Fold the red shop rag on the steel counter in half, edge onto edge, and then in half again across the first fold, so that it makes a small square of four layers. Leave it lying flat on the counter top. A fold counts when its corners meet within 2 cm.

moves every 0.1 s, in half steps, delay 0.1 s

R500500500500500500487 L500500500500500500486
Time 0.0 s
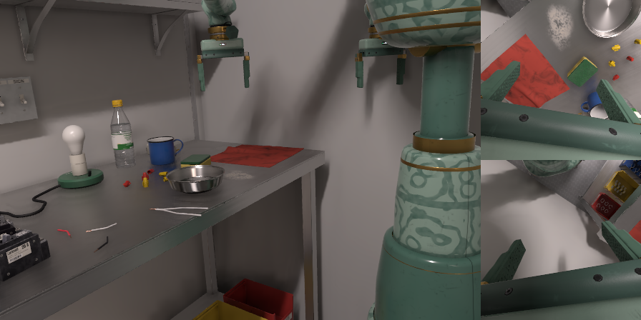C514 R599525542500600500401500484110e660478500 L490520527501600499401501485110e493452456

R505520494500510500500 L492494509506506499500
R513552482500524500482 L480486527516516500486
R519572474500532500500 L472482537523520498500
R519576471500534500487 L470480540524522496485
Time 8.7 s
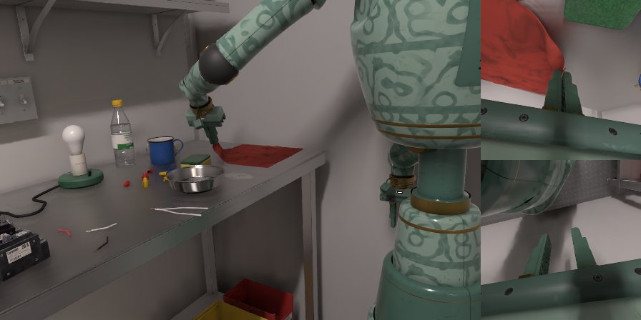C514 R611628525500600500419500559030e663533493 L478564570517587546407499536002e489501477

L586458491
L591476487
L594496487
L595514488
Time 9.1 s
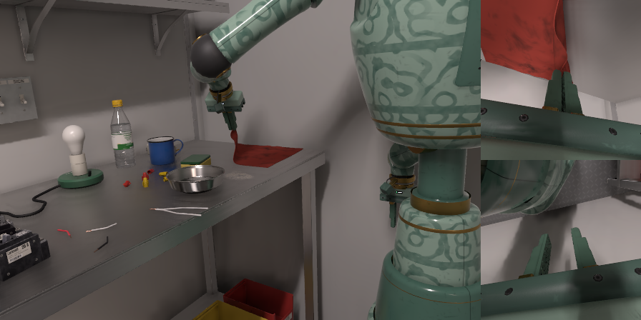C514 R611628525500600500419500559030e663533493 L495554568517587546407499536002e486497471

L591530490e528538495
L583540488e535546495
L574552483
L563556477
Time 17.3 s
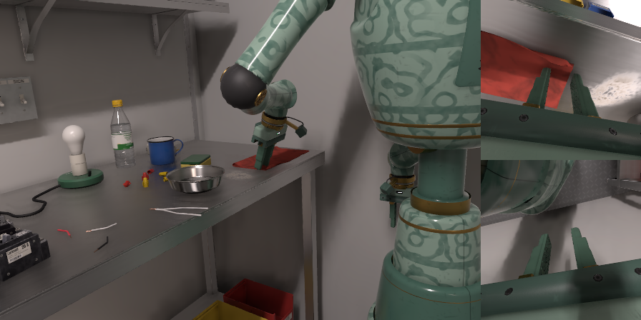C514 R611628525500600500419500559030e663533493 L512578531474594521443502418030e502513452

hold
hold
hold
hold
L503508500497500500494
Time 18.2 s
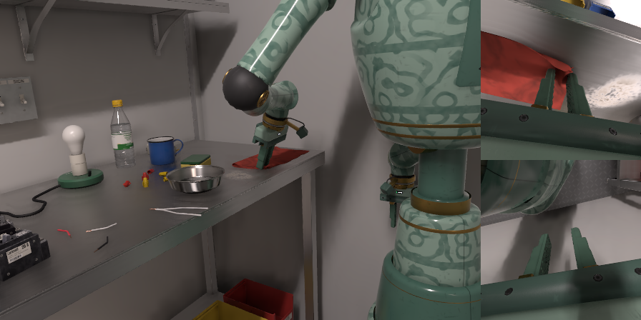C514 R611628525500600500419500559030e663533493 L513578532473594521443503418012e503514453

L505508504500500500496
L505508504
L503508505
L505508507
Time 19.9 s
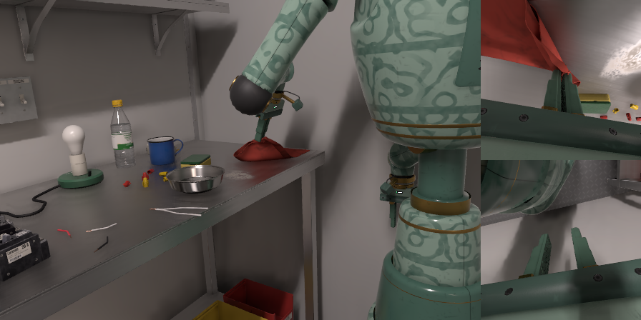C514 R611628525500600500419500559030e663533493 L511560549472594519443499418003e506519470

L504506579
L515516575
L525518570
L538516560
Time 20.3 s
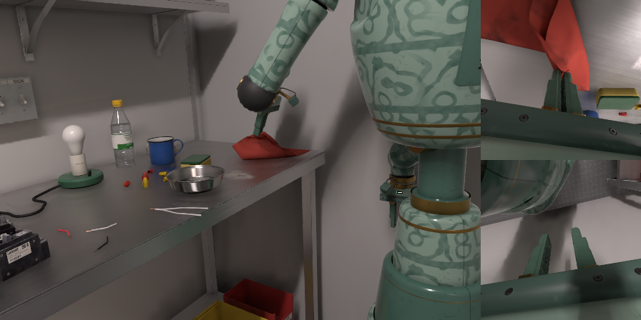C514 R611628525500600500419500559030e663532493 L512561566472594518443499418003e511519486

L546516548
L532510527
hold
L500500500
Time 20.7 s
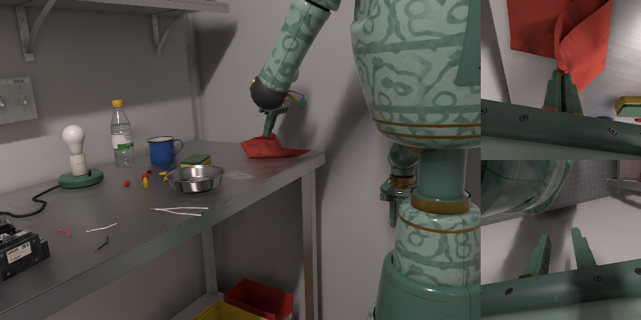C514 R611628525500600500419500559030e663532493 L520564577472594518443499418003e518520496

hold
hold
hold
L501500498
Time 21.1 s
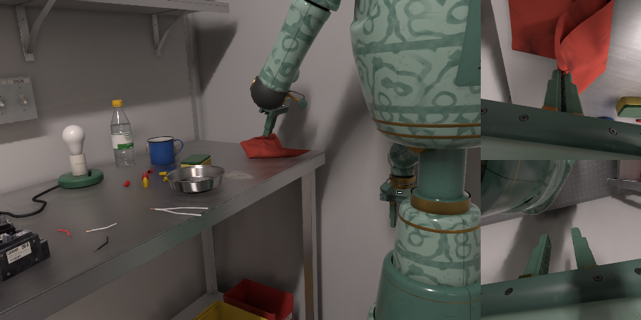C514 R611628525500600500419500559030e663532493 L520564577472594519443499418003e518520496

L501496493
L505482475
L509470458
L512470451e495510465
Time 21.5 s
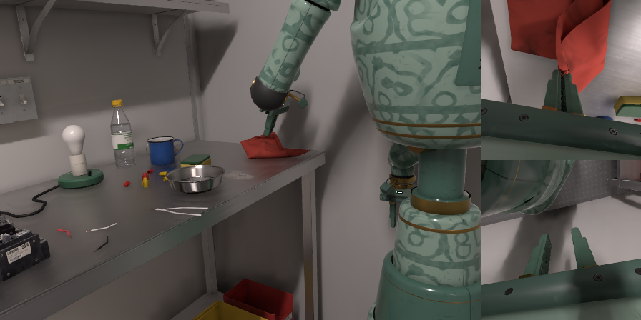C514 R611628525500600500419500559030e663532493 L520562575472594519443500418003e518521494

L518474450
L524482455
L535490467
L549498488
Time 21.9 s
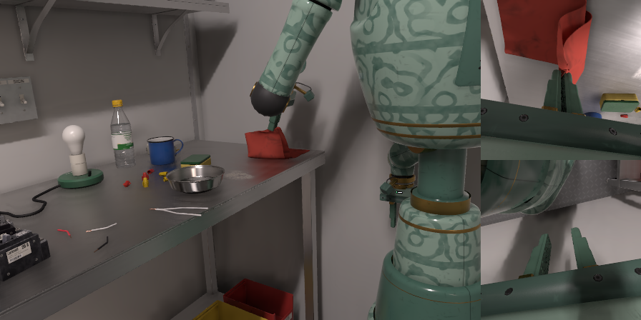C514 R611628525500600500419500559030e663532493 L524556564472594520443500418003e518523487

L555506509
L553512521
L548518527
L538526532e516496531
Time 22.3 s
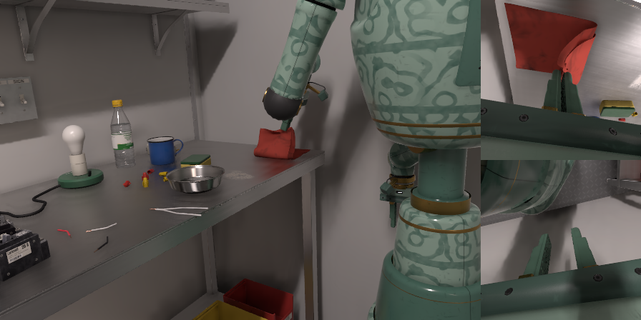C514 R611628525500600500419500559030e663532493 L535557565472594519443499418003e526526489

L528526531e507492529
L514516517e503496515
Le497498503
hold
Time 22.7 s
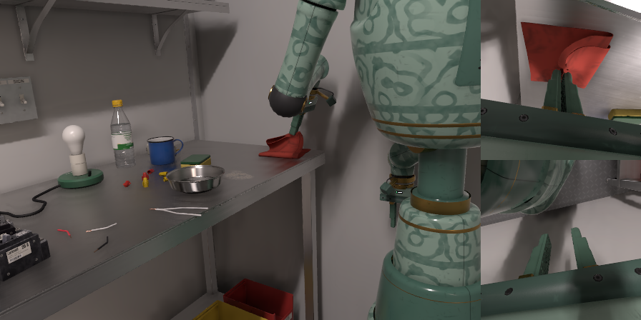C514 R611628525500600500419500559030e663532493 L541562571471594519443499418003e529525495

hold
hold
hold
hold
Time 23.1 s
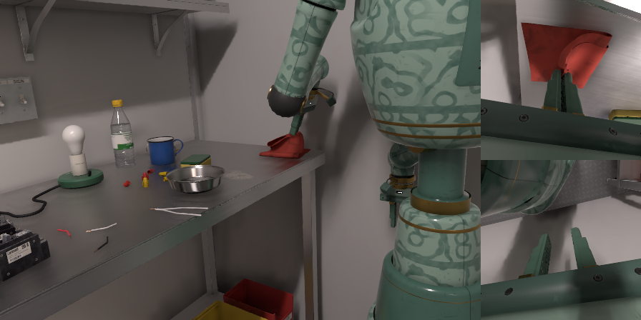C514 R611628525500600500419500559030e663532493 L541562570472594519443499418003e528525495

hold
hold
hold
hold
L490482500500498500500
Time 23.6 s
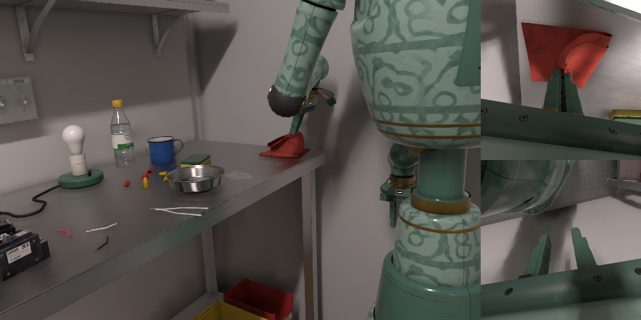C514 R611628525500600500419500559030e663532493 L541562570472594519443499418003e528525495

L479466501
L480468509500496500500
L487480518499494502500
L498500527499494502500
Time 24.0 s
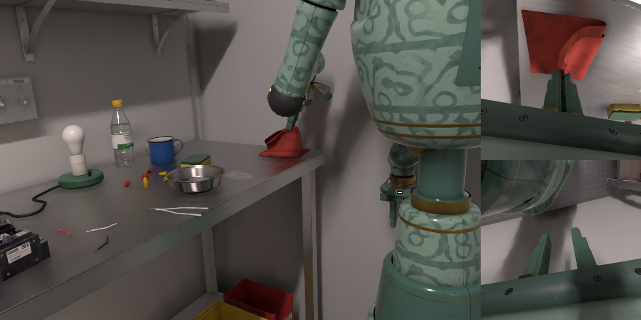C514 R611628525500600500419500559030e663532493 L538557571472594519444500417003e528525496

L510518532500494500500
L516526531
L520532527
L520536519
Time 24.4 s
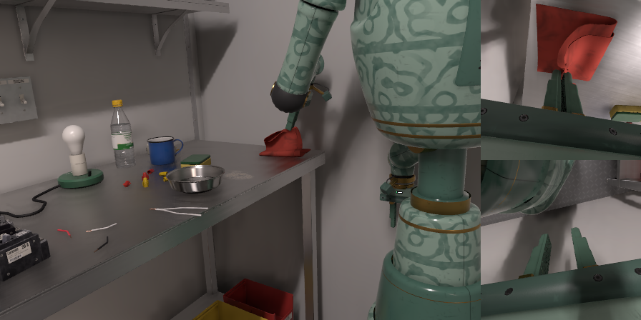C514 R611628525500600500419500559030e663532493 L539560578471594517448499415003e531523502

L520534514
L513522506
L506508502
hold
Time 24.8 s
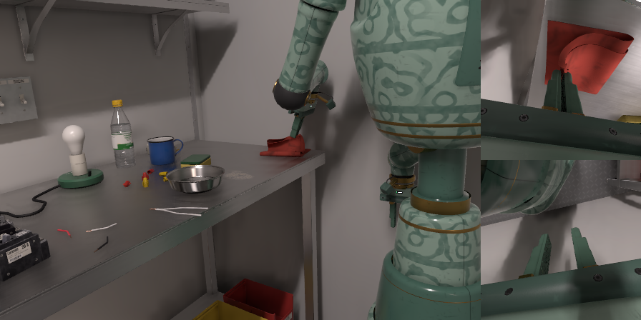C514 R611628525500600500419500559030e663532493 L543567581471594517448499415003e532522504

hold
hold
hold
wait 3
L507510504504500498500
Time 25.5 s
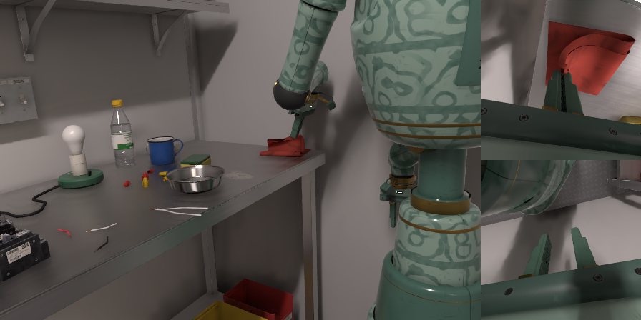C514 R611628525500600500419500559030e663532493 L543567581471594517447499415003e532522504

L516522506508500496500
L518528507511500496500e489500494
L516530506512500495500
L513530503511500493500
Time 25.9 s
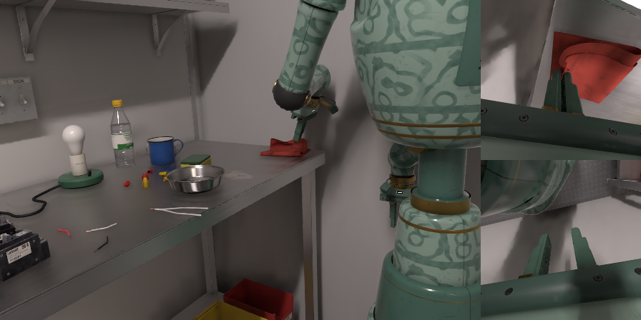C514 R611628525500600500419500559030e663532493 L546571582473594522448505415003e532522504

L513528503511500493500
L507518501
L502506501504500498500
hold
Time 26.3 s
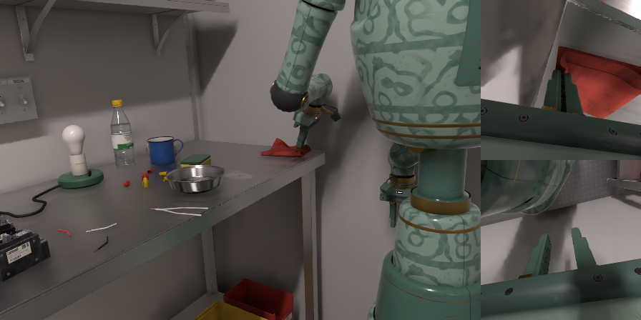C514 R611628525500600500419500559030e663532493 L548576583476593529448513415003e530523502

hold
L498502496498500499514
L498500493498500499527
L496496492
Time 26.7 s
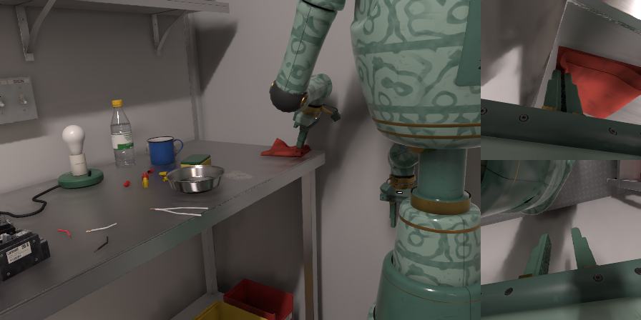C514 R611628525500600500419500559030e663532493 L548576583477593529448514415015e530523501

L496494489
L498496493
hold
L500498500
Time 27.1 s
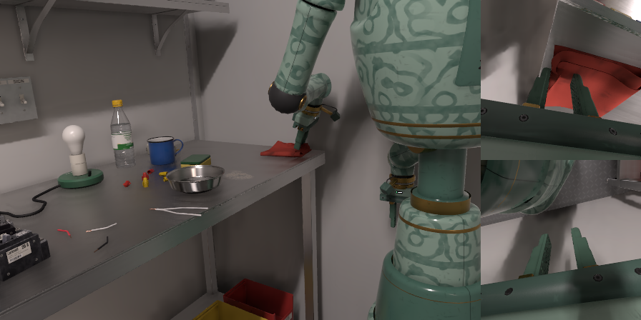C514 R611628525500600500419500559030e663532493 L547575581477593529448514415030e529523499

hold
L501500498501502498500
L507500498505504488500
L511500496509504476503
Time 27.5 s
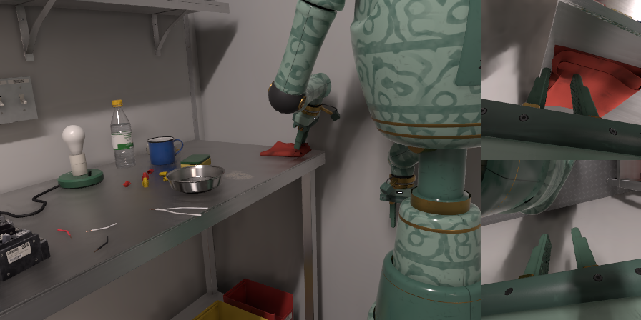C514 R611628525500600500419500559030e663532493 L548575581479593530448515416030e529523499

L512500495511506471500
L515500494511506471500
L517498496513506469500
L515498497513506472500e468494473
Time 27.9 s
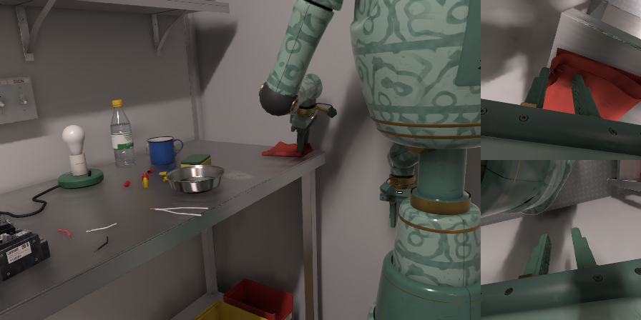C514 R611628525500600500419500559030e663532493 L550575580500593538450533420033e523523493

L512500505508504484500
L513502516502502494503
L513504521
L512506523
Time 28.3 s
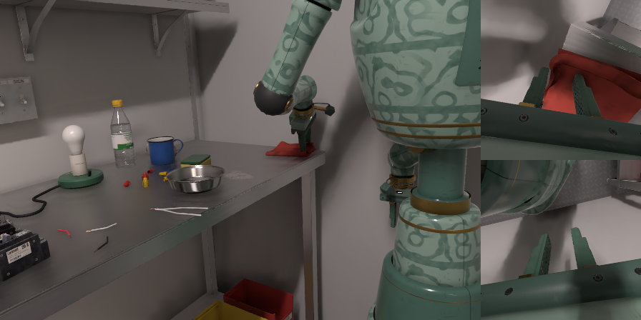C514 R611628525500600500419500559030e663532493 L553575582510590542452542423036e520523491

L510506519500500500497
L507508516
L505512512
L504516508500500500503
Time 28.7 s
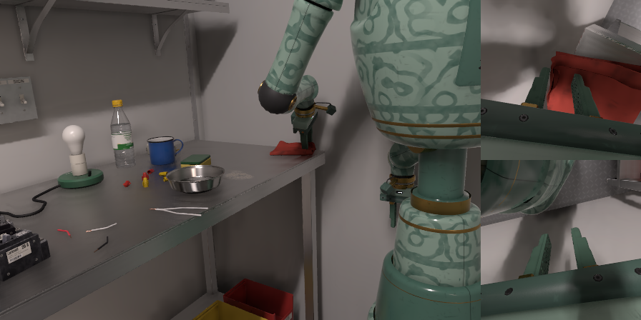C514 R611628525500600500419500559030e663532493 L555575586511590542452542423032e522522495

R500500500 L503516505
L500514500
L500502500
L498486496499500502508
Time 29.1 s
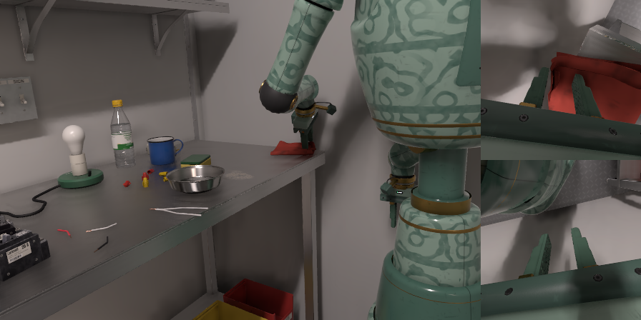C514 R611628525500600500419500559030e663532493 L555575587511590542452542423035e523522496

L497462487492498509500
L498446477483498517520
L497446472478498521500
L494452469478500523524
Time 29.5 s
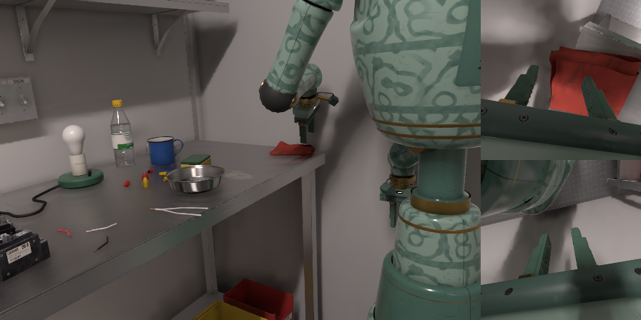C514 R611628525500600500419500559030e663532493 L555567583503594535450531420063e523522498

L488454464480502525500
L486458454480502525523
L482462446480502525500
L482466446481504523500e517508498
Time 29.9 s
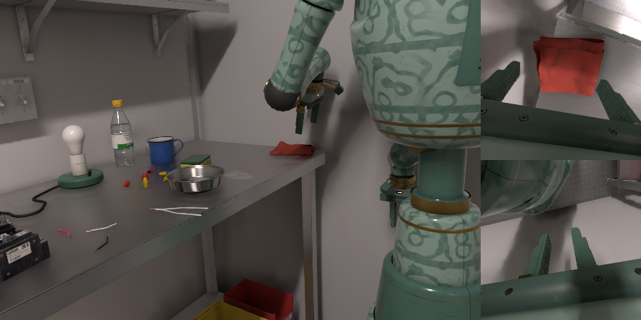C514 R611628525500600500419500559030e663532493 L552558574487597521445511417110e526522501

L488478467487502515500e511504499
L493492489
hold
hold
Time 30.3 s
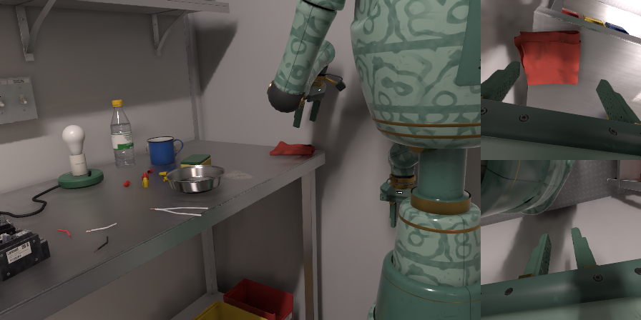C514 R611628525500600500419500559030e663532493 L550554569479597514443500418110e529523500

L479516522497494497481
L459534544495488491460
L451546550495484488461
L456554544495484488473
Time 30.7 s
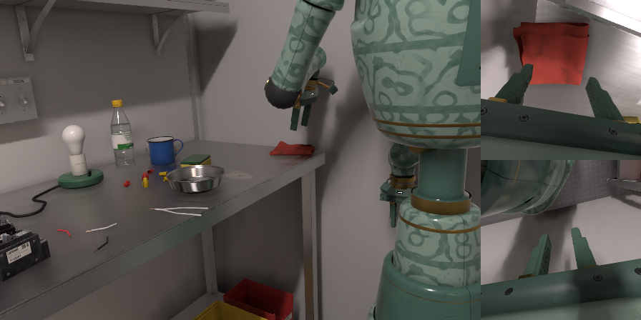C514 R611628525500600500419500559030e663532493 L545559575482598510448500414069e527521503

L471560528495484488500
L486558517496486489500
L494548508498492493500
L496538502
